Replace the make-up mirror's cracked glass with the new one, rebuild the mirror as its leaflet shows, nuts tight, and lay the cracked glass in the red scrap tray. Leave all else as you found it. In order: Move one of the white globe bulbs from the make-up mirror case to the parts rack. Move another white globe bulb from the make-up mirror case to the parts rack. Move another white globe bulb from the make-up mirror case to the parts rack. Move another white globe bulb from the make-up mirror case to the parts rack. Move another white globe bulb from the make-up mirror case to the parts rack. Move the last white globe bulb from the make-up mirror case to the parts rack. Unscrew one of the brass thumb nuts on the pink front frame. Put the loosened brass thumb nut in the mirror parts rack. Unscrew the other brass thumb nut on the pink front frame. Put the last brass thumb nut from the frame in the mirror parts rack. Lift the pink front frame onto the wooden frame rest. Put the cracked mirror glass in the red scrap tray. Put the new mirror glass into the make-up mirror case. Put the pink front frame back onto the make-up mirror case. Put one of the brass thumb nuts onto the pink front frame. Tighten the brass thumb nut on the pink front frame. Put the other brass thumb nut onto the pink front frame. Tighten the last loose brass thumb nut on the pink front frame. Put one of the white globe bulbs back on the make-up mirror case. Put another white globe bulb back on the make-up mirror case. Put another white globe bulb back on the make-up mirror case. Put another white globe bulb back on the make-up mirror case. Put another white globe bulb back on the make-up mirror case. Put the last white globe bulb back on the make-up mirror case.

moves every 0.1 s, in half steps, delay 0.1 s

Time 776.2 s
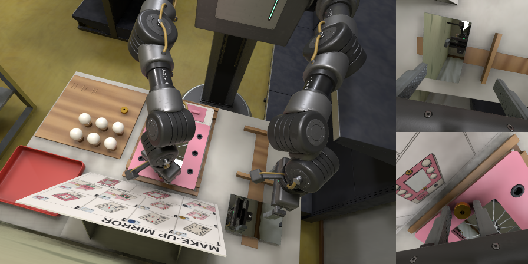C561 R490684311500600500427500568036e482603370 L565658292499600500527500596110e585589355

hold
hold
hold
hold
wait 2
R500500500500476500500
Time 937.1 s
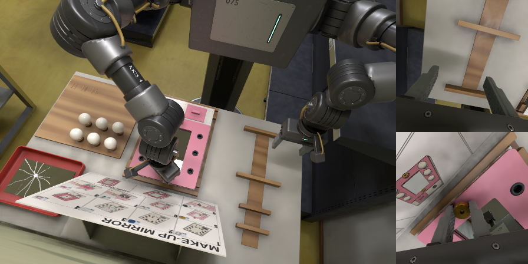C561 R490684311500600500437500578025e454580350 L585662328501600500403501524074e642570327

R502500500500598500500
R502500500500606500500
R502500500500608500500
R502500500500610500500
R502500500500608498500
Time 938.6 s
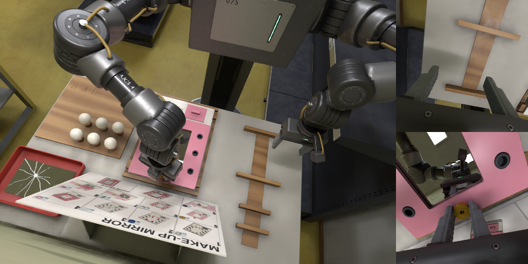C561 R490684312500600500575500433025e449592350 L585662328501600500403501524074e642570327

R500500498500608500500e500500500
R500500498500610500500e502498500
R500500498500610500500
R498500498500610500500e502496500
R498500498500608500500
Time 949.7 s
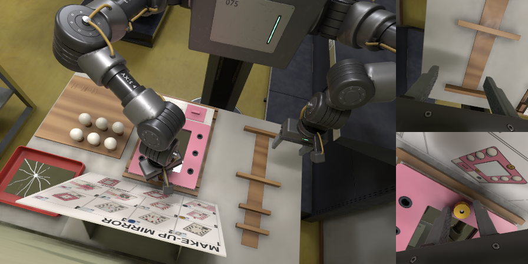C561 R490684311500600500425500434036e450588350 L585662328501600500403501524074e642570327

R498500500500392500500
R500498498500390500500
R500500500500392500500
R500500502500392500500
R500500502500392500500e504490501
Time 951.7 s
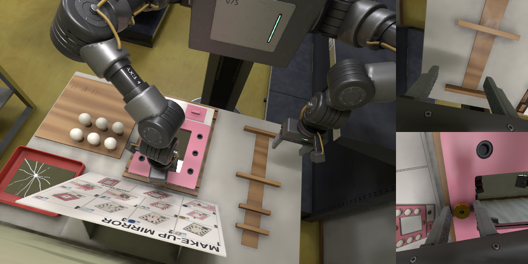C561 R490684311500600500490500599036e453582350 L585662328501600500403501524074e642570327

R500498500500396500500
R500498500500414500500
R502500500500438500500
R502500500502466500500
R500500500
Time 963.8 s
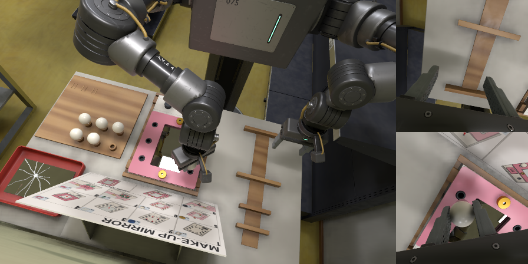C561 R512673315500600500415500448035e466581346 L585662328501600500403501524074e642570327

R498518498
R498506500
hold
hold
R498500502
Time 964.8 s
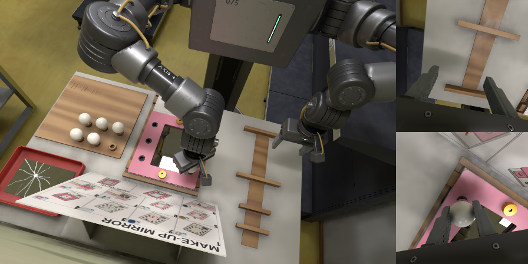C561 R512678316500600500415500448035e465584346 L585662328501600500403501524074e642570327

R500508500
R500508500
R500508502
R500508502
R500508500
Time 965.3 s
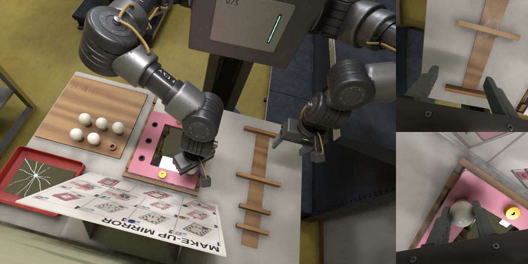C561 R512680315500600500415500448035e465586345 L585662328501600500403501524074e642570327

R500508500
hold
R500504502
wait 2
R500502502
R500498502
R500496502
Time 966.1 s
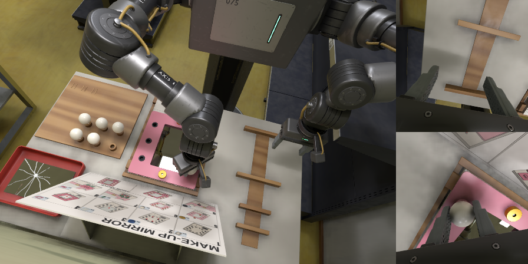C561 R512681315500600500415500448035e465586345 L585662328501600500403501524074e642570327

R500494502
hold
R500492502
hold
R500494502
hold
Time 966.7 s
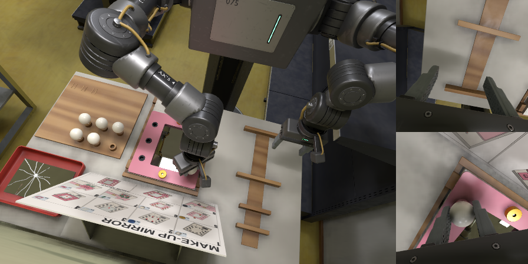C561 R512681315500600500415500448035e465586345 L585662328501600500403501524074e642570327

R500496502
R500498502500500500521
hold
hold
hold
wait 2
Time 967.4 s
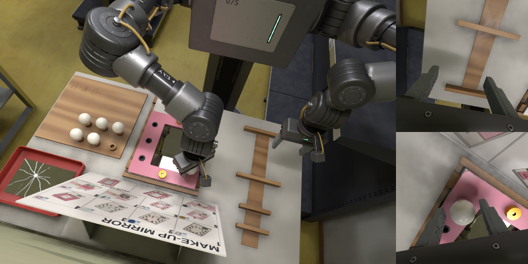C561 R512680316500600500415500448056e465586345 L585662328501600500403501524074e642570327

hold
R500480500
R496460501
R481454508e481462514
R463460518
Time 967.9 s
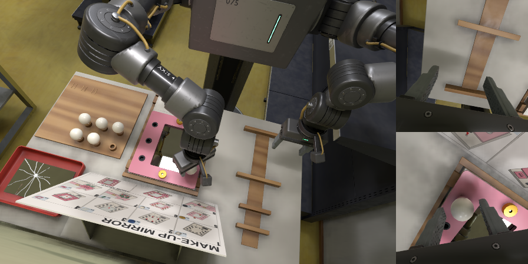C561 R511675316500600500415500447056e463581347 L585662328501600500403501524074e642570327

R443474531
R425490541
R418498544
R418500544e421492544
R420498546
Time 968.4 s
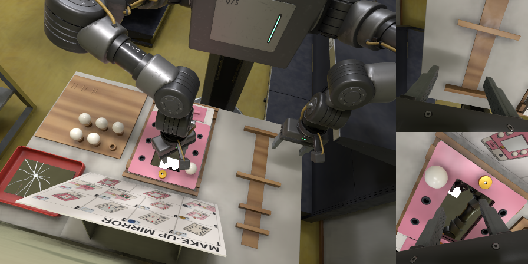C561 R493670325500600499415500447056e443577356 L585662328501600500403501524074e642570327

R420498546
R420498544
R418500544
R420500544e435498559
R422500546
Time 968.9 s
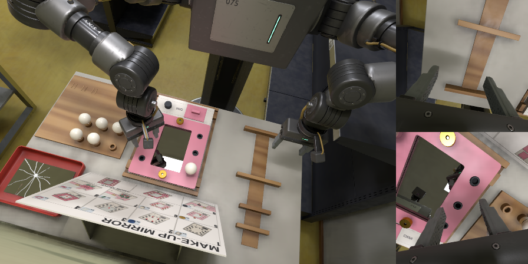C561 R471670337500600500415500448056e423577371 L585662328501600500403501524074e642570327

R422500548
R424504547
R437516538
R451530527
R474540514e485522514
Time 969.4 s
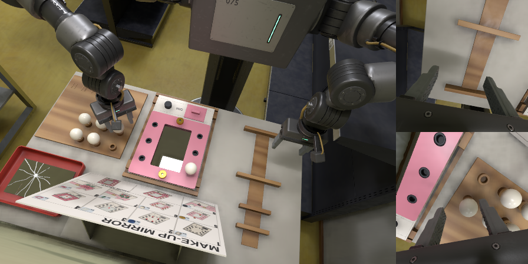C561 R452673349500600500415500447056e409582387 L585662328501600500403501524074e642570327

R493544504
R500540500
R500532500
R500520502
hold
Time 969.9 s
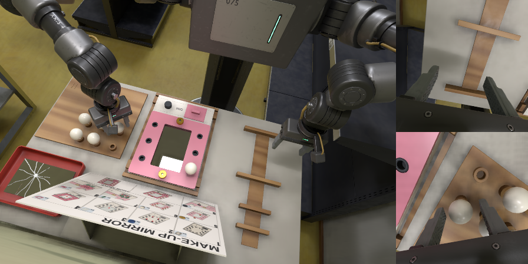C561 R450683350500600500415500447056e409587386 L585662328501600500403501524074e642570327

hold
hold
hold
R502500500500500500494
R504502499
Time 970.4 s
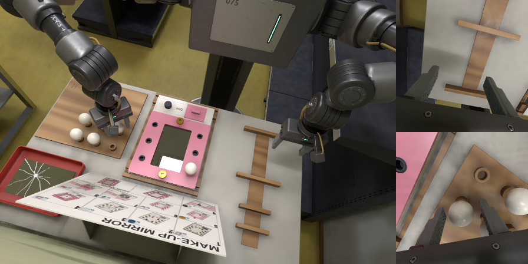C561 R450683350500600500415500448056e409587386 L585662328501600500403501524074e642570327

hold
hold
R500500500500500500494
hold
R500500500500500500494
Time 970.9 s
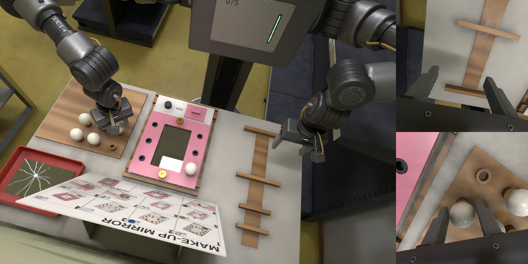C561 R450684350500600500415500447044e409587385 L585662328501600500403501524074e642570327

hold
R500498500500500500494
hold
R500500502500500500494
hold
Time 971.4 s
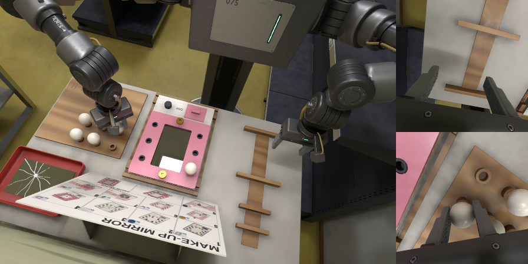C561 R450683350500600500415500447035e409587385 L585662328501600500403501524074e642570327

R500500500500500500494
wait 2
R500478500
R504458499
R522448497
R543448491e526458478
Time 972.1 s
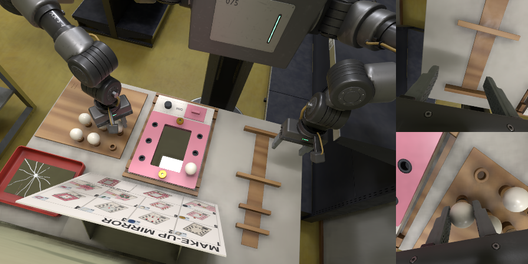C561 R451678350500600500415500448035e410583386 L585662328501600500403501524074e642570327

R563464480
R580482474
R591494474
R595498475e569488432
R593498478
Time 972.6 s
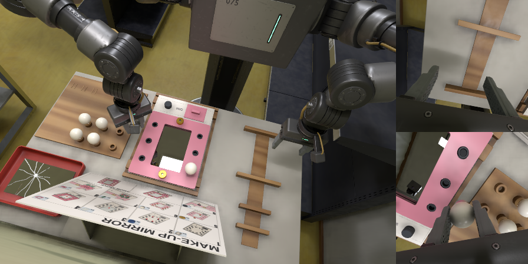C561 R471671344499600500415500447035e425577370 L585662328501600500403501524074e642570327

R589498479
R591500476
R589502475e577496450
R588500473
R589498475
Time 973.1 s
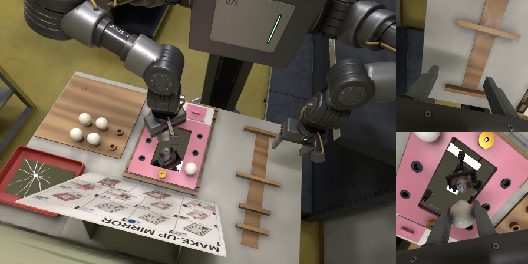C561 R496671338500600500415500447035e446576355 L585662328501600500403501524074e642570327

R581498476
R569502479
R553512482
R538520488
R521526493e522514489
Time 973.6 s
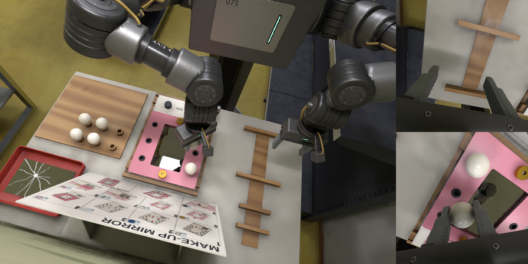C561 R515673332499600500415500447035e462579348 L585662328501600500403501524074e642570327

R505528497
R500518498
hold
hold
hold
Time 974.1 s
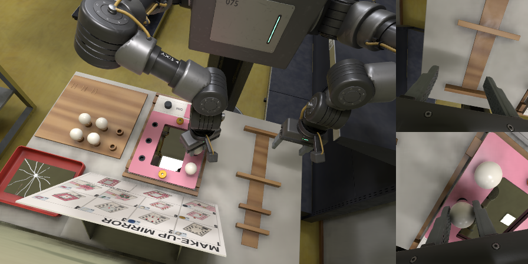C561 R516677331500600500415500447035e464581347 L585662328501600500403501524074e642570327

R498500502
R499500504
R499504504
R498506502
R500508500
R500508500
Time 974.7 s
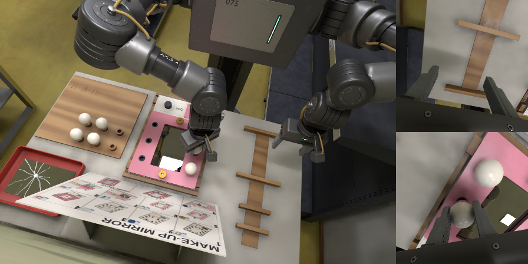C561 R516678331500600500415500447035e463582347 L585662328501600500403501524074e642570327

R500508500
R500508500
R500508500
R500508500
R500508500
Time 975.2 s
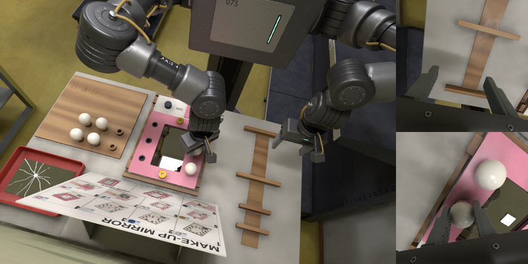C561 R516681331500600500415500447035e464584346 L585662328501600500403501524074e642570327

R500508500
hold
hold
R500500502
R500498502
R500496502
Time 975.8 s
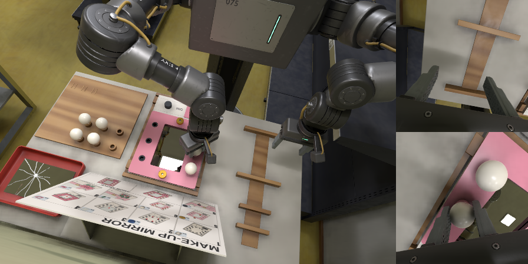C561 R516681331500600500415500447035e464584346 L585662328501600500403501524074e642570327

R500494502
hold
hold
hold
R500498502500500500521
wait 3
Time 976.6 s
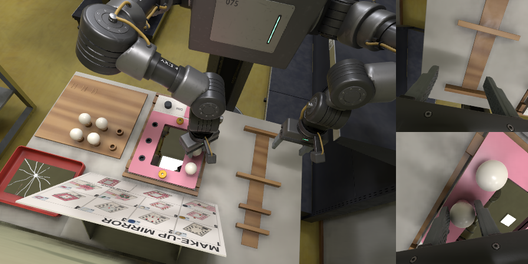C561 R516681331500600500415500447054e464584346 L585662328501600500403501524074e642570327

hold
hold
R500480500
R498458500
R483448506
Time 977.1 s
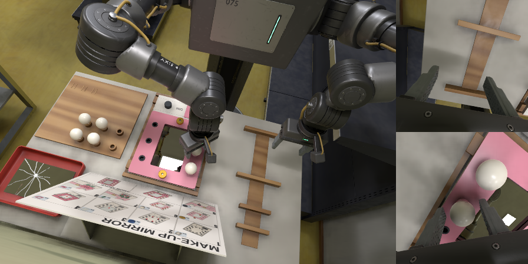C561 R516678331500600500415500447056e463581347 L585662328501600500403501524074e642570327

R460454513e460462523
R434472518
R415492525
R409500526
R409500524e420496546
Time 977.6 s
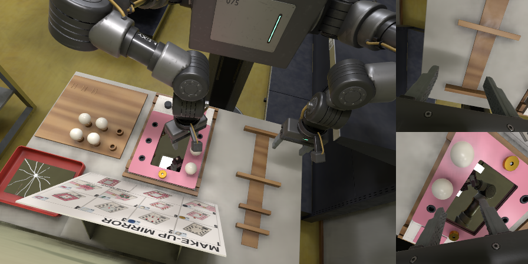C561 R500670336500600500415500447056e445576355 L585662328501600500403501524074e642570327

R409500524
R411500523
R409500524
R409500526e431502560
R409502526
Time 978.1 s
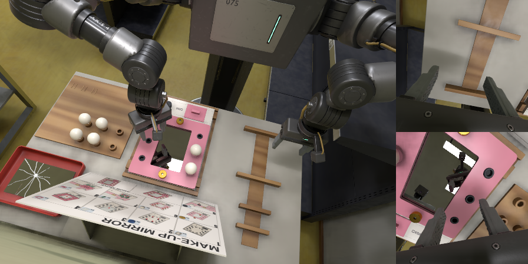C561 R476671342500600500415500447056e425577371 L585662328501600500403501524074e642570327

R409502526
R408500528
R408498528e445506575
R409498526
R413502525
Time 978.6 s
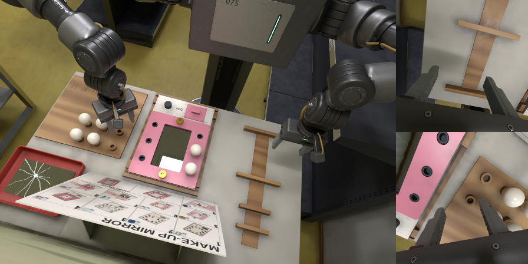C561 R451671350500600500415500447056e408580390 L585662328501600500403501524074e642570327

R427516520
R444528516
R469540507
R490546502
R500540500e501514487
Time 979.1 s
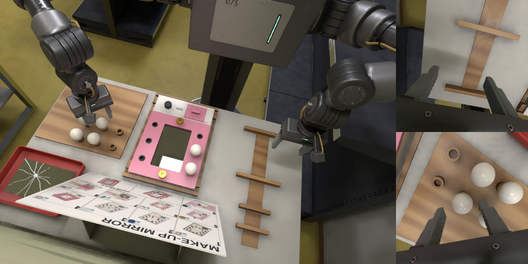C561 R436678354500600500415500447056e403587398 L585662328501600500403501524074e642570327

R502532500
R502518500
hold
hold
hold
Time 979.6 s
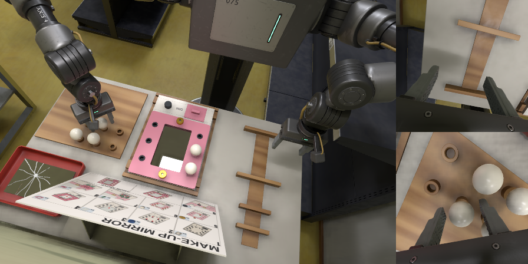C561 R436683354500600500415500447056e403588397 L585662328501600500403501524074e642570327

hold
R500500500500502500494
hold
hold
R500500502500500500494
hold
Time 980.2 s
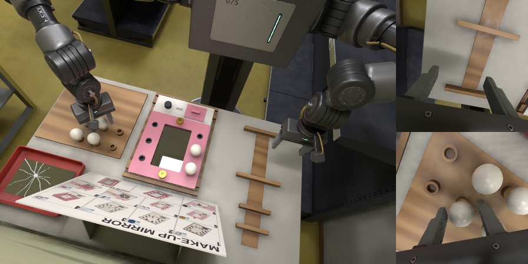C561 R436683354500600500415500448044e403588397 L585662328501600500403501524074e642570327

R500500500500500500494
hold
R500498500500500500494
hold
R500500500500500500494
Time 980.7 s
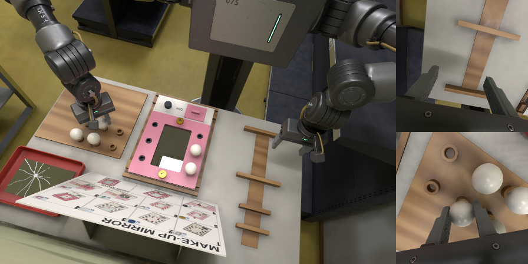C561 R436683354500600500415500448035e403588397 L585662328501600500403501524074e642570327

hold
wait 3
R500478502
R502456502
R518446498
R538448494
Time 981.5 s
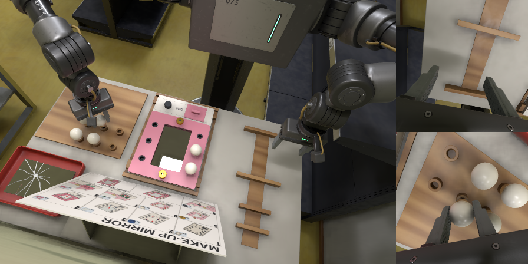C561 R437676354500600500415500448035e403585398 L585662328501600500403501524074e642570327

R561464491
R579482489e536472447
R590494493
R591498497
R592500499
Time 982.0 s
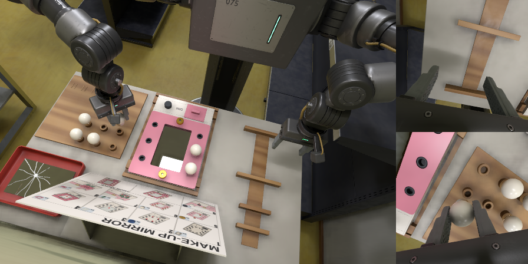C561 R458671352499600500415499448035e413579384 L585662328501600500403501524074e642570327

R590502499e555486435
R591502497
R594500492
R594500492
R590502493
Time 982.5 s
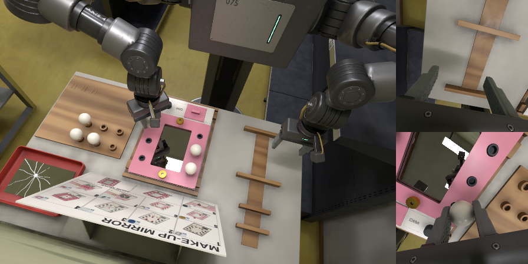C561 R483671350499600500414500448035e431576365 L585662328501600500403501524074e642570327

R590502491e580492446
R588500491
R588498491
R587496493
R577496496
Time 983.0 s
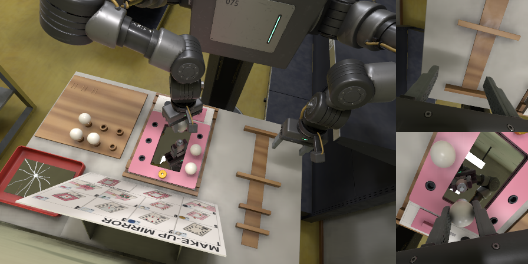C561 R507671348499600500414500448035e453575352 L585662328501600500403501524074e642570327

R567498498
R551510499e551504481
R534522499
R518528498
R506528499
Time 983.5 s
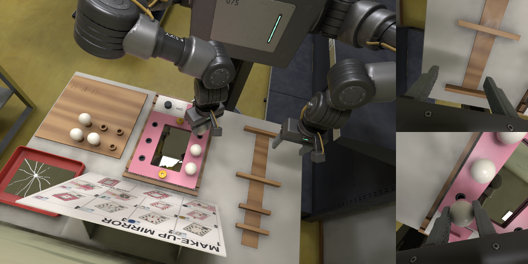C561 R520675347500600500415500448035e466577347 L585662328501600500403501524074e642570327

R500518500
hold
hold
hold
R498500500
hold
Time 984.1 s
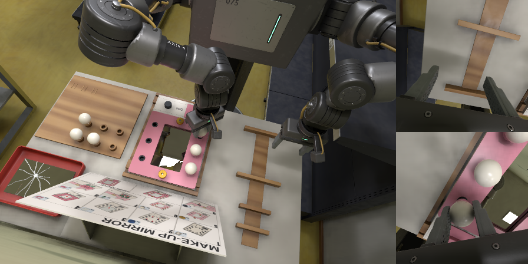C561 R520677347500600500415500448035e466579347 L585662328501600500403501524074e642570327

R498504502
R498506502
R500508502
R500508502
R500508500
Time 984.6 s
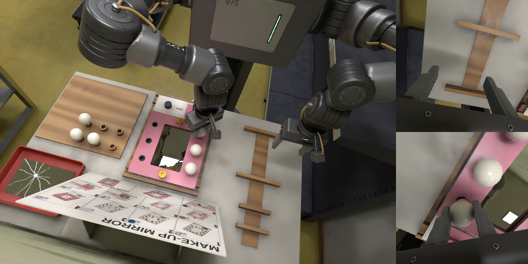C561 R520679348500600500415500448035e466581346 L585662328501600500403501524074e642570327

R500508500
R500508500
R500506500
R500508500
R500508500
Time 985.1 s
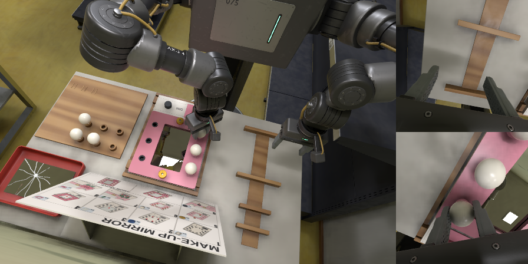C561 R520681348500600500415500448035e466583346 L585662328501600500403501524074e642570327

hold
hold
R500500502
R500498502
R500494502
